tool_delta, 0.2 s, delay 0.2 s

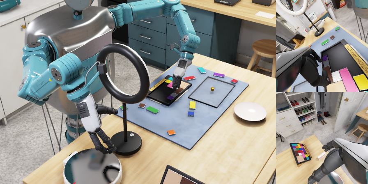R -79 681 799, 56 75 34, -5 44 -90, 96, tips 15 -12 123, 21 106 124, 4 106 125. L 173 959 1434, -5 100 1, 36 1 93, 20, tips 17 -22 107, 17 -71 108, 6 -44 74. Base. Camera 1010, -1 57 82, 100 1 0

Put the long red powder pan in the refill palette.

R500500500500500500500 L479609499501496448501t500500500i500500500m500500500 B500500500
